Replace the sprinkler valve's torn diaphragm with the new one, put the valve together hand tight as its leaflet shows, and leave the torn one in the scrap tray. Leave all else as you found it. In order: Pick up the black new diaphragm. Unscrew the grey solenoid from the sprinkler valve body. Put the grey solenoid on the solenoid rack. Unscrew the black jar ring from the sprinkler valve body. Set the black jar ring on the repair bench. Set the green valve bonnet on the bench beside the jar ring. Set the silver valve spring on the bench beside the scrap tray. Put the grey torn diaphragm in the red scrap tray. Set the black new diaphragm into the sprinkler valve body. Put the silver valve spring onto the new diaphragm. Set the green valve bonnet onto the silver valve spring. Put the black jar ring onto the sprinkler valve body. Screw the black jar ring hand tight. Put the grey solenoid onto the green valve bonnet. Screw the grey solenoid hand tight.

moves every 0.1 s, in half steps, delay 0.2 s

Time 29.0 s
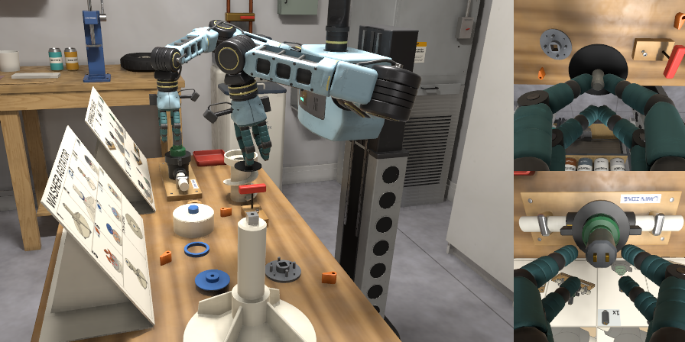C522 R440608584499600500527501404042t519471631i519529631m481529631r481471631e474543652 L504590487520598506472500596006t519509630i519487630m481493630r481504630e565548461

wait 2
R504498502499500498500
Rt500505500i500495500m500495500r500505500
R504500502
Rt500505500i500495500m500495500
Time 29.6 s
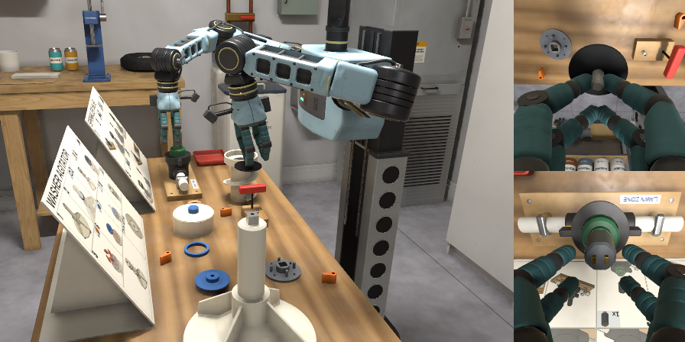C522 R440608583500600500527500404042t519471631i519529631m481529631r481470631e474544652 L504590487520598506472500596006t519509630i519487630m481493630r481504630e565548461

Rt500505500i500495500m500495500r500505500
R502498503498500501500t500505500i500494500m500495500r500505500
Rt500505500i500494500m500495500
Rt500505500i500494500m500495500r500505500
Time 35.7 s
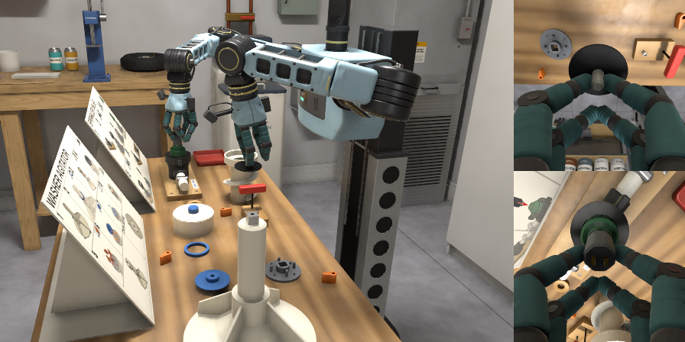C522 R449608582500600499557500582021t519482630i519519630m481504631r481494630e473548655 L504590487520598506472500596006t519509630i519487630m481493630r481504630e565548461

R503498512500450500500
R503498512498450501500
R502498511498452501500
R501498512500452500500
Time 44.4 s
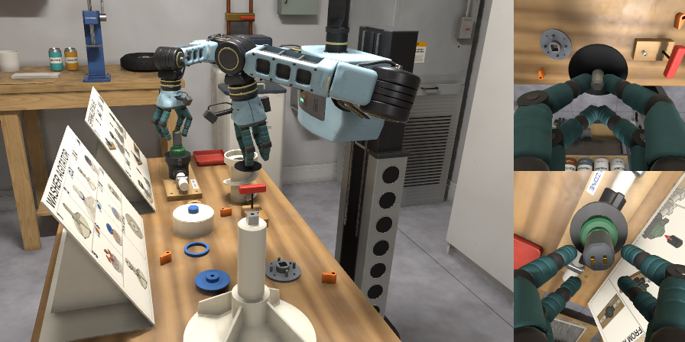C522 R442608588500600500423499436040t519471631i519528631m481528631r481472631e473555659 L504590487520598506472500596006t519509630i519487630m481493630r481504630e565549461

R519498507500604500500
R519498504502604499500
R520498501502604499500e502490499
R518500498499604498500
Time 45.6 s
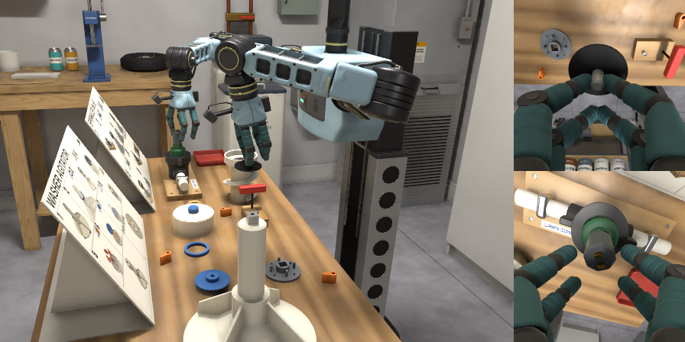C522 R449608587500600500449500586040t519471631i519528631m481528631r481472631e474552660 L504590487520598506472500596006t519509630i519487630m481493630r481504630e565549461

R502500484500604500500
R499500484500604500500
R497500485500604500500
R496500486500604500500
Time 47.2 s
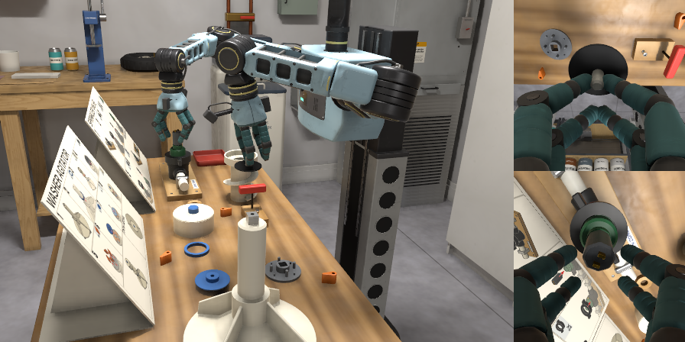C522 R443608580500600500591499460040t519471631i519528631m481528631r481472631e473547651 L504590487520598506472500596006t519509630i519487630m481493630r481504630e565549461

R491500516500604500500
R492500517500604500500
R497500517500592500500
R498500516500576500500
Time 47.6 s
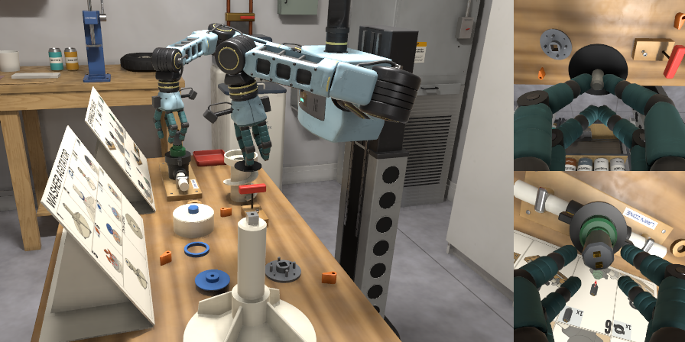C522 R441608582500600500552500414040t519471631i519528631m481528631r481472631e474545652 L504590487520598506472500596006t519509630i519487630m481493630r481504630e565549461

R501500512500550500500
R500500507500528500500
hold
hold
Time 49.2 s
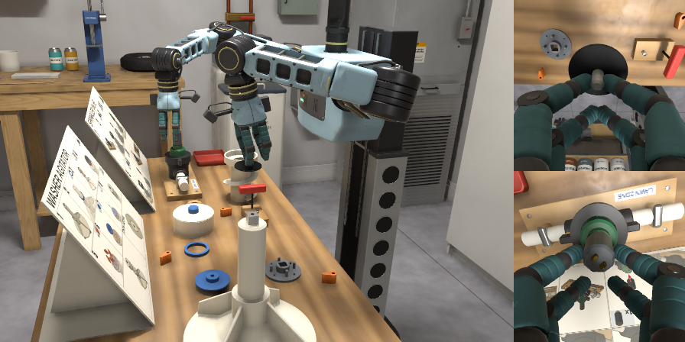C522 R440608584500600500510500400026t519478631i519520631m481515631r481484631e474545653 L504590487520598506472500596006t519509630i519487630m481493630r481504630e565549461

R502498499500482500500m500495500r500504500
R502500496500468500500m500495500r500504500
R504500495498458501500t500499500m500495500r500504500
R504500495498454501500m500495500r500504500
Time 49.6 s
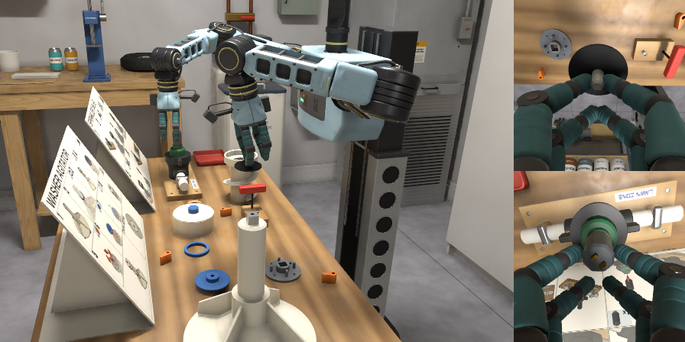C522 R440608584500600500515500401028t519477631i519522631m481510631r481488631e474545653 L504590487520598506472500596006t519509630i519487630m481493630r481504630e565549461

R504498495498452501500r500504500
R504498495500452500500r500504500
R507498496500454500500i500499500m500498499r500501500
R507498496500454500500t500511497i500482494m500483491r500516492
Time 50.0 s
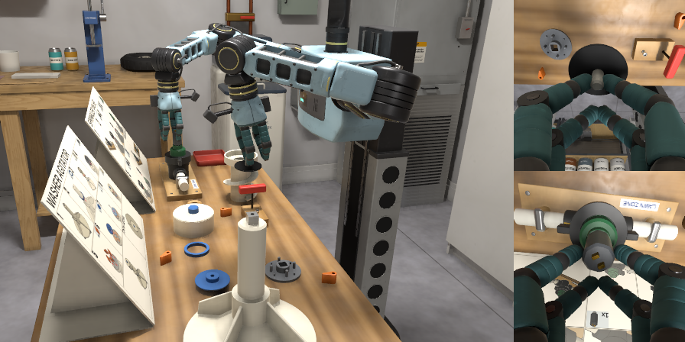C522 R441608582500600499544499410029t519476631i519522631m481506632r481492631e474546652 L504590487520598506472500596006t519509630i519487630m481493630r481504630e565549461

R508500494500454500500t500504500i500495500m500498499r500504499e500498493
R507500496500452500500t500499500i500499500r500503499
R508498497500452500500t500509497i500484494m500484491r500517491
R508498497500452500500t500520492i500470485m500470480r500530480
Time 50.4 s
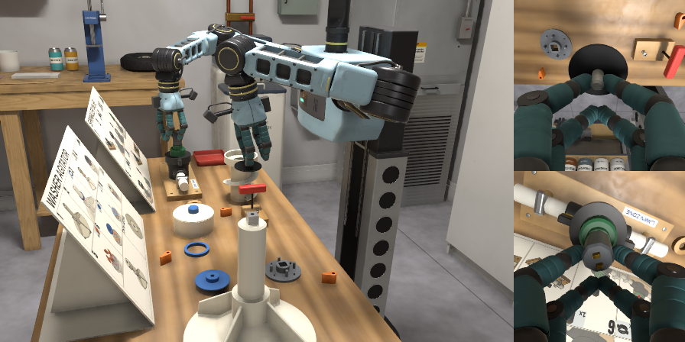C522 R442608581500600499567499426025t519478631i519519631m481506631r481492631e474546651 L504590487520598506472500596006t519509630i519487630m481493630r481504630e565549461

R509498499498454501500t500526488i500463477m500463471r500536472
R509498499498454501500t500524489
R509498499498454501500t500524489i500463478
R509498499501452502500
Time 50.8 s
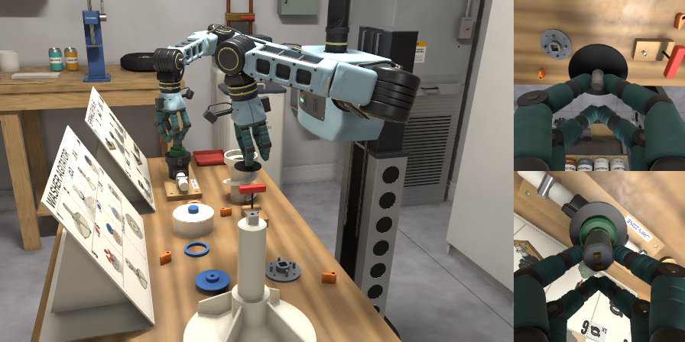C522 R443608581500600499585499447021t519481630i519518630m481504630r481494630e473546651 L504590487520598506472500596006t519509630i519487630m481493630r481504630e565549461

R509498499501452502500
R510498501500452500500
R510498501500454500500
R508498502500454500500
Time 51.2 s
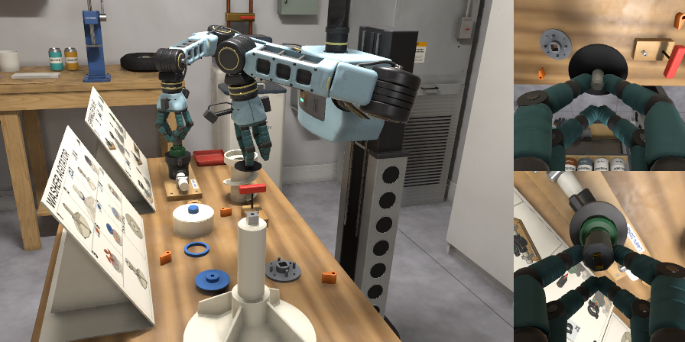C522 R444608580500600499596500473021t519481630i519518630m481504630r481494630e473547651 L504590487520598506472500596006t519509630i519487630m481493630r481504630e565549461

R508498502500454500500
R509498503500452500500
R509498503500452500500
R509498503500452500500
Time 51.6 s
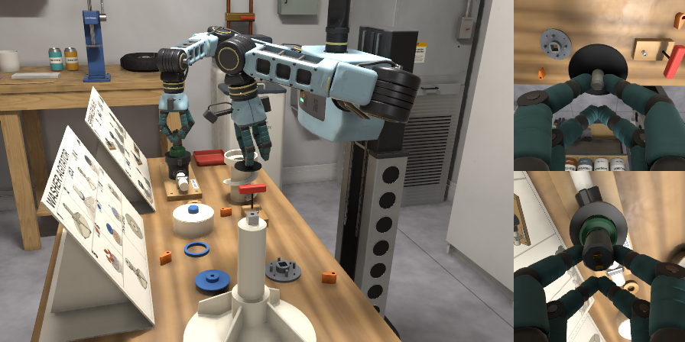C522 R446608580501600499600499500021t519481630i519518630m481504630r481494630e473548652 L504590487520598506472500596006t519509630i519487630m481493630r481504630e565549461

R509498503498454501500
R508498504498454501500
R508498504498454501500
R508498504500452500500
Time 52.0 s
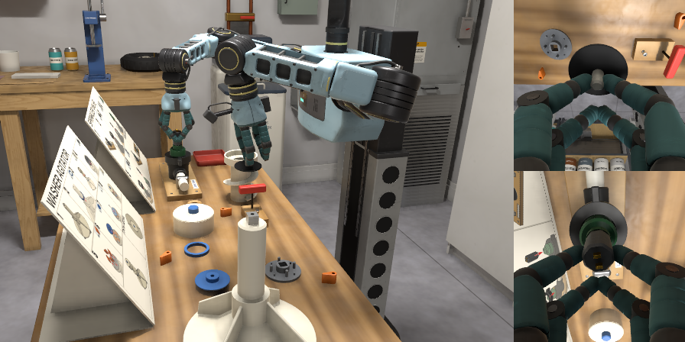C522 R447608580500600499596500527021t519481630i519518630m481504630r481494630e473549653 L504590487520598506472500596006t519509630i519487630m481493630r481504630e565549461

R508498504501452502500
R509496506501452502500
R507496507500452500500e502496503
R506496506500454500500
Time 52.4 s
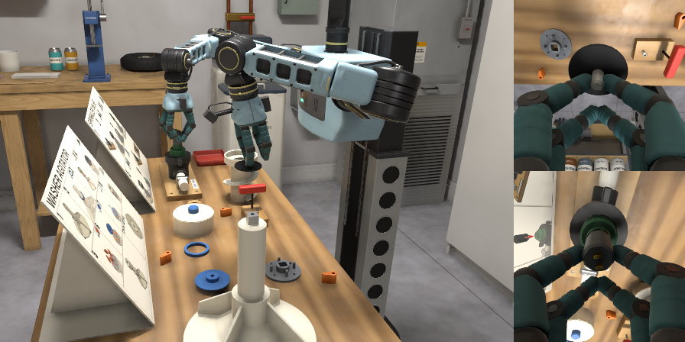C522 R448608581500600499585500553021t519481630i519518630m481504630r481494630e473549653 L504590487520598506472500596006t519509630i519487630m481493630r481504630e565549461

R504496507500454500500
R506496508498454501500
R506498508498452501500
R506496508498452501500
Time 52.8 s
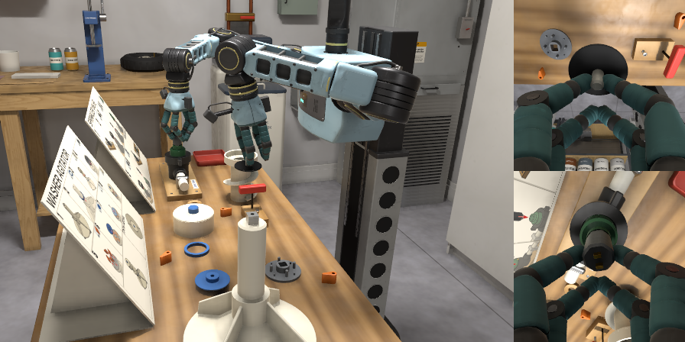C522 R449608582501600500570500572021t519481630i519518630m481504630r481494630e473549654 L504590487520598506472500596006t519509630i519487630m481493630r481504630e565549461

R506496508501452502500i501463477
R506496508501452502500
R506498508501452502500
R506498508498456501500
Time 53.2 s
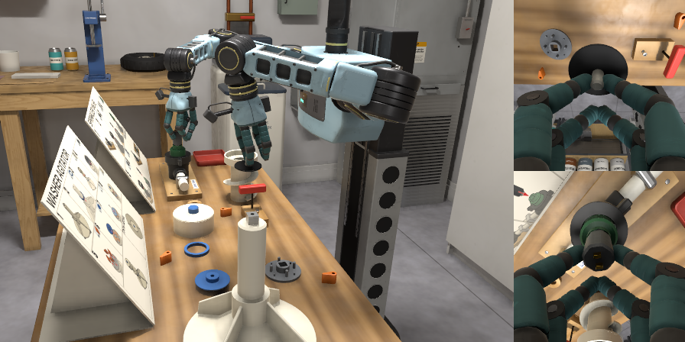C522 R450608583501600500544500590021t519481630i519518630m481504630r481494630e473550656 L504590487520598506472500596006t519509630i519487630m481493630r481504630e565549461

R504498507498470501500
hold
hold
hold
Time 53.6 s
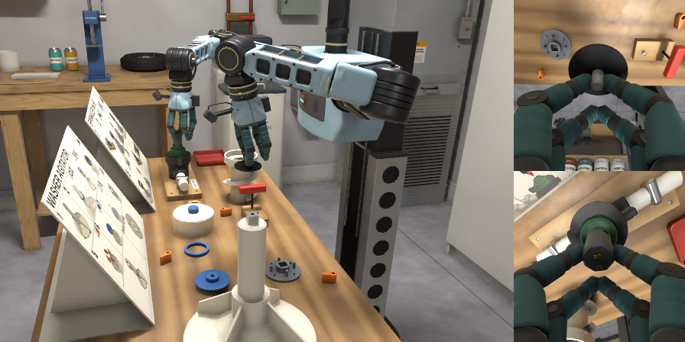C522 R450608584500600499526501597021t519481630i519518630m481504630r481494630e474551657 L504590487520598506472500596006t519509630i519487630m481493630r481504630e565549461

hold
hold
Lt500487494i500521489
R503496501
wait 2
R504496502500484500500
R503496505500468500500
R504496507500456500500
R504496507498452501500
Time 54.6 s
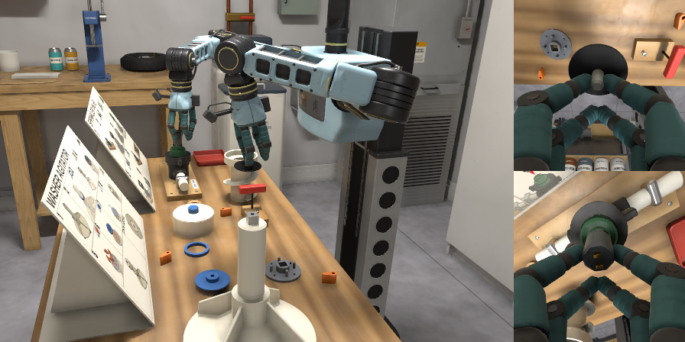C522 R450608584501600500523500597021t519481630i519518630m481504630r481494630e474551657 L504590487520598506472500596006t519509630i519487630m481493630r481504630e565549461

R503496508498450501500i501462477
R503496508498450501500
R501496509500450500500i501462476e502498506
R501496509500452500500
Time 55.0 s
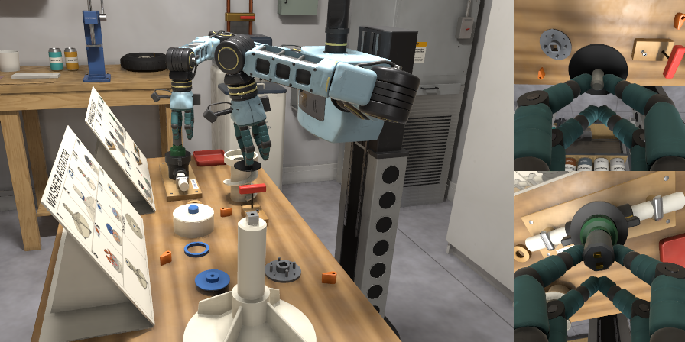C522 R450608585501600500497500600021t519481630i519518630m481504630r481494630e474551658 L504590488520598506472500596006t519509630i519487630m481493630r481504630e565549461

R500496507500452500500
R500496507498452501500
R500496507498450501500
R500496507498450501500
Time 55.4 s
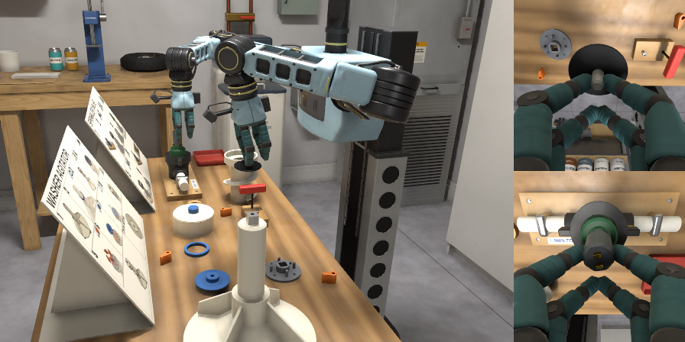C522 R449608587501600500469500595021t519481630i519518630m481504630r481494630e474551659 L504590487520598506472500596006t519509630i519487630m481493630r481504630e565549461

R499496506498450501500
R499496506498450501500
R497496507498450501500t499523490i501462477
R496494505500450500500i501462477
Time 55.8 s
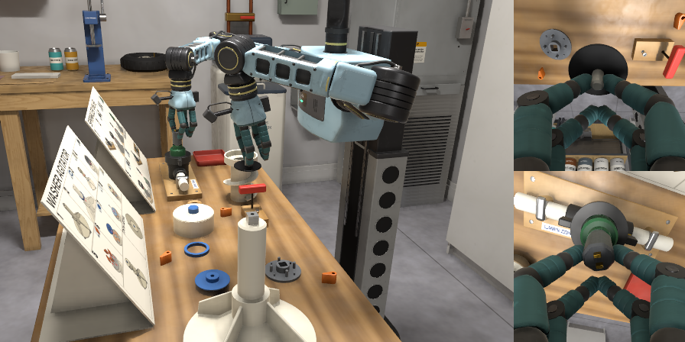C522 R449608588501600500444501583021t519481630i519518630m481504630r481494630e474552660 L504590487520598506472500596006t519509630i519487630m481493630r481504630e565549461

R496494505500450500500i501462476
R498494504500452500500i501462476
R498494504498452501500i501462476
R497494502498450501500i501462476
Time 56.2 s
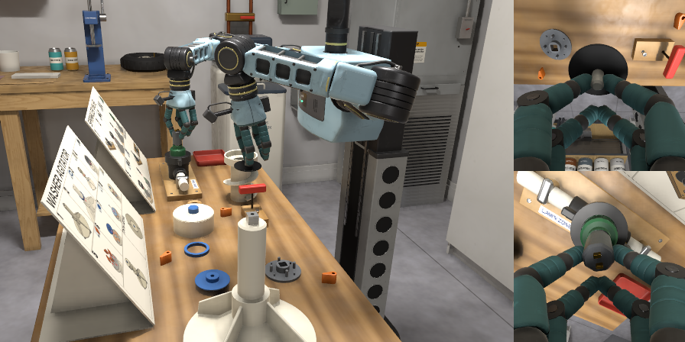C522 R448608589501600500423500563021t518481630i519518630m481504630r481494630e474553661 L504590487520598506472500596006t519509630i519487630m481493630r481504630e565549461

R497494502498450501500e500496500
R497494502498450501500
R497494502498450501500
R497494502500450500500
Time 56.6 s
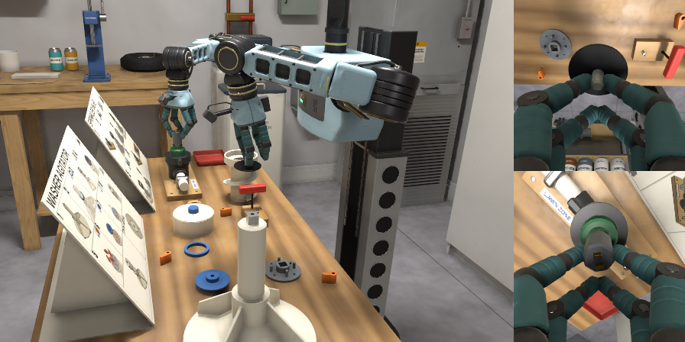C522 R446608589500600500407500536021t518481630i519518630m481504630r481494630e474553661 L504590487520598506472500596006t519509630i519487630m481493630r481504630e565549461

R496494501500450500500
R497494499500452500500
R497494499498452501500
R497494499498450501500
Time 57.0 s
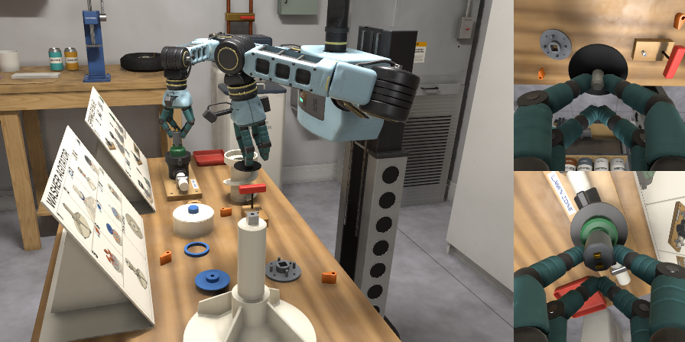C522 R445608590500600500401500512021t518481630i519518630m481504630r481494630e474553661 L504590487520598506472500596006t519509630i519487630m481493630r481504630e565549461

R496494498498450501500
R496494498500450500500
R496494498500450500500
R496494498500450500500
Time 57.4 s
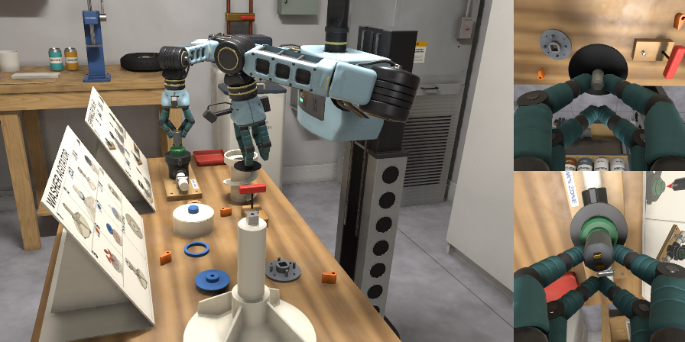C522 R444608589500600500401500483021t518481630i519518630m481504630r481494630e474554661 L504590487520598506472500596006t519509630i519487630m481493630r481504630e565549461

R498494497497450499500
R498494497497452499500
R498492497498452501500
R499492496500452500500
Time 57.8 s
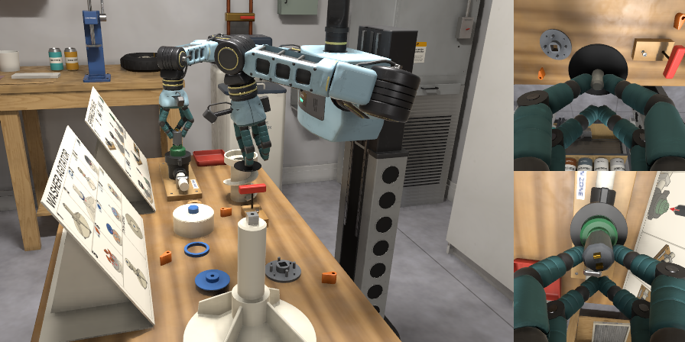C522 R442608589500600500412500453021t518481630i519518630m481504630r481494630e473555660 L504590487520598506472500596006t519509630i519487630m481493630r481504630e565549461

R498492494500450500500
R499492496500452500500
R501492497500466500500
hold
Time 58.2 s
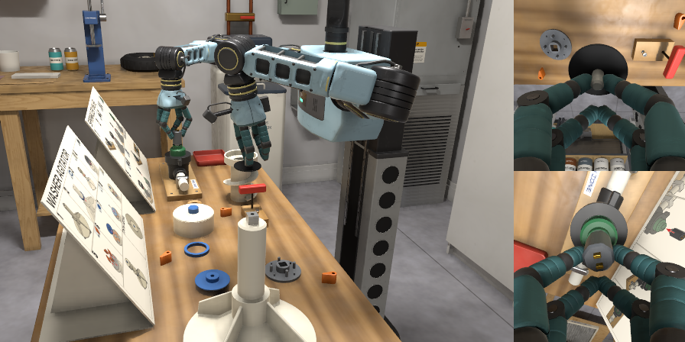C522 R441608588500600500428500430021t518481630i519518630m481504630r481494630e473555658 L504590487520598506472500596006t519509630i519487630m481493630r481504630e565549461

hold
hold
hold
hold
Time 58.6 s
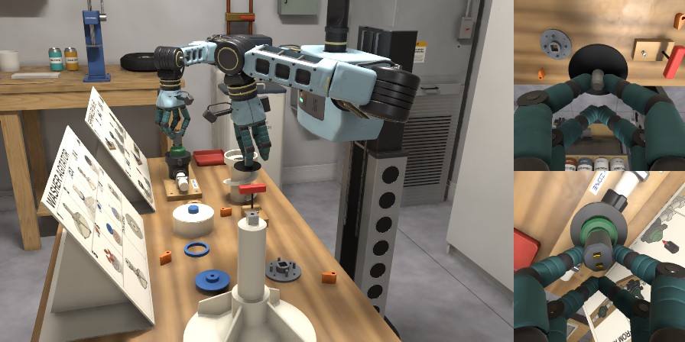C522 R441607587500600500436500423021t518481630i519518630m481504630r481494630e473556658 L504590487520598506472500596006t519509630i519487630m481493630r481504630e565549461

hold
R504498502500500500500
hold
hold
hold
R503498501500500500500
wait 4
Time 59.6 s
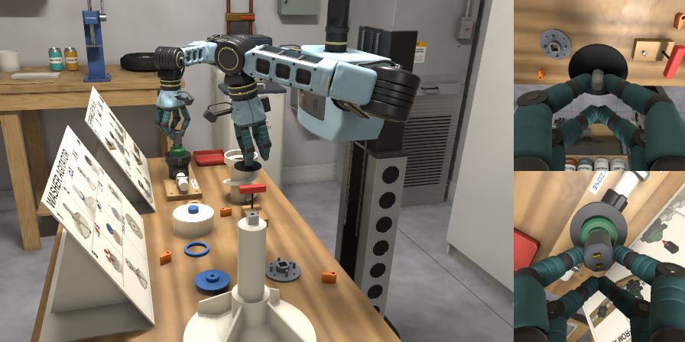C522 R441608587499600500437500423021t518480630i519518630m481504631r481494631e473556658 L504590487520598506472500596006t519509630i519487630m481493630r481504630e565549461

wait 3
Rt501519493i499468482m500470479r500530480
Rt500507498i500487495m500487494r500513494
Rt500499500i500501500m500501500r500499500
Rt500497500i500503500m500503500r500497500
Rt500496500i500505500m500504500r500495500
R501500502t500489500i500511500m500520500r500482500
Rt500490501i500509500m500520500
Rt500496501i500503500r500486500
